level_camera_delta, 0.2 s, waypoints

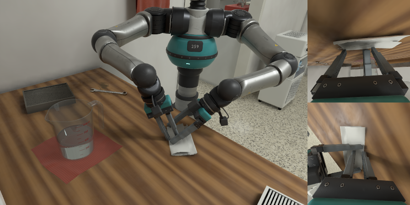R 73 471 596, 40 91 0, -91 40 1, 20. L 77 475 618, -71 70 -3, 4 0 -100, 80. Camera 1390, 1 51 86, 100 -3 0

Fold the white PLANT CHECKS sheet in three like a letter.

R500500500 L501491497500500500500
